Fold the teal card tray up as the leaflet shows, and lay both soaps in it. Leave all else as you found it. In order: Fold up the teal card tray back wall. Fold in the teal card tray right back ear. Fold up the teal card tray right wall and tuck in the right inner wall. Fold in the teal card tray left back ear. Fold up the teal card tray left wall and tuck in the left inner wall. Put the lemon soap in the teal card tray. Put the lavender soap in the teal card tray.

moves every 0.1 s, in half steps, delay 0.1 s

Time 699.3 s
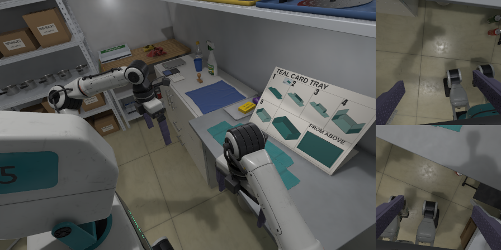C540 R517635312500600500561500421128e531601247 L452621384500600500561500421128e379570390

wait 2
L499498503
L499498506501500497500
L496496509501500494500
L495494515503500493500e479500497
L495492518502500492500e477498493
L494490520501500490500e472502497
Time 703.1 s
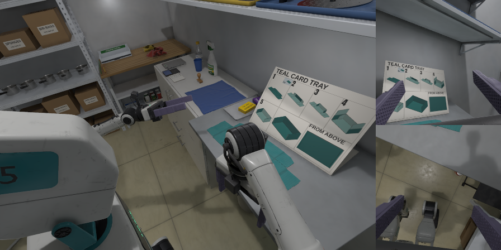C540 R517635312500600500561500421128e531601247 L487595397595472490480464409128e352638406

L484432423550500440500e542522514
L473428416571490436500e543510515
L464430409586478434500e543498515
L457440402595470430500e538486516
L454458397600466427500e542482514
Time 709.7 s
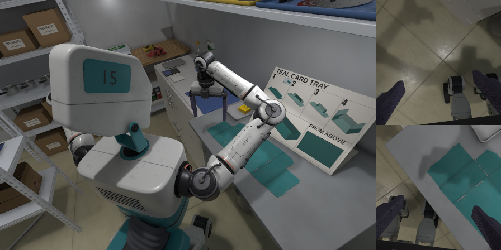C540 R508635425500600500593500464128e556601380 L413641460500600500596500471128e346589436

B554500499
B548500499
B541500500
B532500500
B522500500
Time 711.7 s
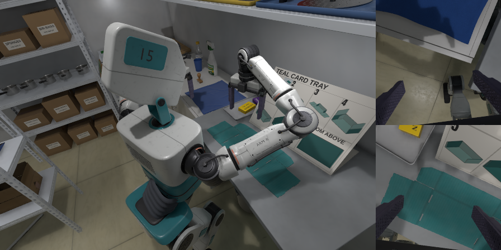C540 R549635412500600500567500426128e567601344 L479641487500600500572500431128e410589494

L500498500500500500500 B500500421
B500500423
B500500427
B500500431
B500500436
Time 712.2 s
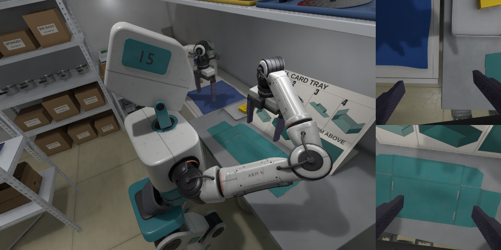C540 R556635381500600500543500410128e554601311 L511641472500600500548500413128e446589500

B500500443
B500500451
L498502501 B500500458
R499500503 B500500466
L498500501 B500500476
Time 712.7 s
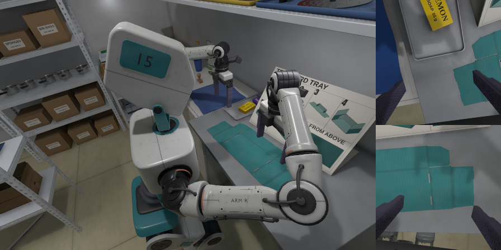C540 R555635359500600500524500403128e541601292 L529641457500600500530500405128e469589498

B500500486
L499500503
hold
hold
hold
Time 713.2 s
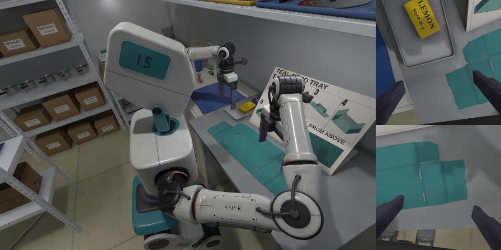C540 R555635356500600500521500402128e539601290 L532641455500600500527500404128e472589497

R498504504501498497500 L504502495500500500472
R483520525504492488500e489482490 L528512470
R468538546508486479500e481468486 L555524444500500500460
R462544552510482475500e489482490 L566530432500498500460
R460546556512482474500e499496503 L568532431500498500460
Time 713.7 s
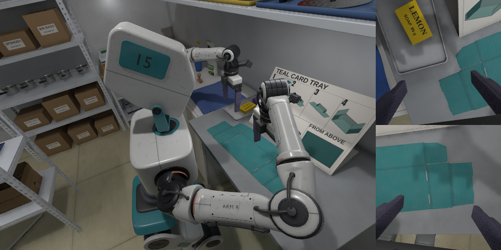C540 R550640362512599504528500404128e537597288 L540645446499600500527500404099e483587490

R459546559512482474500 L566530432500500500460
R461544558512480474500 L566530432501500497460
R463542557511480476500 L568530431501498497466
R465538557510484479500 L566530432499498498471
R472536556506490487500 L564532436e554514435
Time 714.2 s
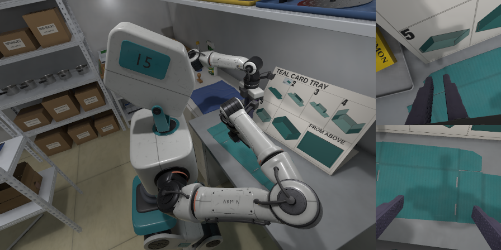C540 R539652378534592517545500411128e540597297 L558653427499600501528501404005e502589472

R475532554 L558534442e546514435
R479530553 L551536446
R482526550 L544534453
R490514530 L526520474
R496504509 L509506492
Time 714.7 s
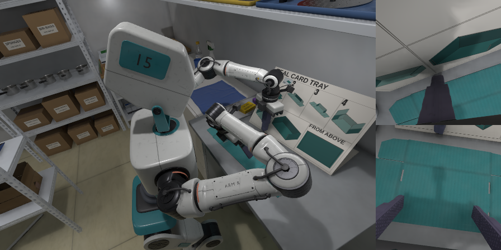C540 R533661392537591519548499412128e542597312 L572662413499600500528500404000e512594457

hold
R500500500
hold
hold
R498514501 L496512500
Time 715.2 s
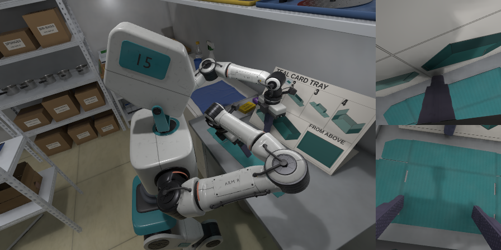C540 R533661393537591520548500412128e543597312 L572662413500600500529500404000e512594458

R498528501 L493524500
R498530501 L494528499
R500526500 L497526499
R500524500 L498526501500502500500
R502520499 L499526503
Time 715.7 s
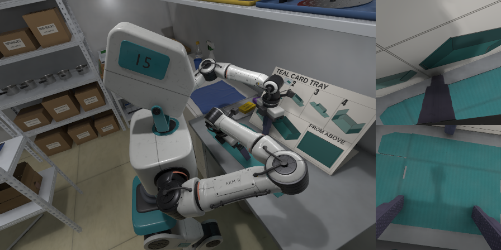C540 R533667393537591520548500412128e544600313 L571666412501600500528500404000e512595459

R502522499 L502524503
hold
R502522499499500503500
hold
L503508501
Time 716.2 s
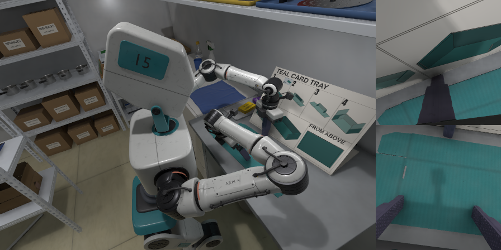C540 R533667393538590521548500412128e544600313 L570668412500600500528500404000e512596460

L492508495
R503520501 L483506492
L482506490
L487504491497500502500
L487502491485502498500
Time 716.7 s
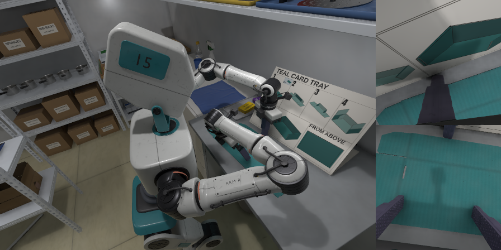C540 R533667393538590520548500412128e544600313 L570668412503600500529499404000e511595461

R503520501 L487500491473502491500
L487498491464494488500
L486498492463484490500e457514577
L485498495469468500500e467508552
L485498495477456512500e479502527
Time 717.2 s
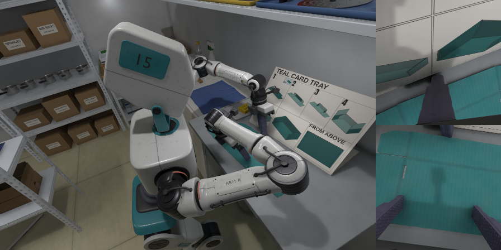C540 R533667393537590520548500412128e544600313 L569667412517595475540470414000e502597479

L485496495481458515500e485498517
L484490494484464512500
L483482492484470512500
L480476491483474511500
L477476491482468513500
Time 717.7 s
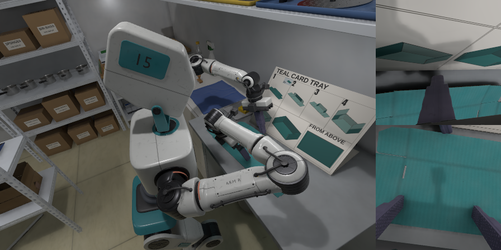C540 R533667393537590520548500412128e544600313 L568663413521592467569462438000e497596484

L475476490483460518500
L470480490483450522500
L465484489484442527500e478474502
L458486486483440530500e476468499
L453488485484440531530
